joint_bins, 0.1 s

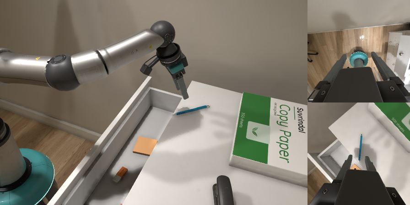R joints 35 103 -30 62 93 -81 11, 267 -695 250, 24 -24 -94, -72 -70 0, 40. L joints 121 -12 -89 24 108 -115 40, 461 -40 397, 0 0 -100, 0 -100 0, 80. Torso joints 84. Camera -414 -883 802, 70 29 -65, 40 -92 1

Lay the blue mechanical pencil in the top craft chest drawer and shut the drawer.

126 126 130 125 126 128 127 138 128 128 128 128 128 128 128 255 128
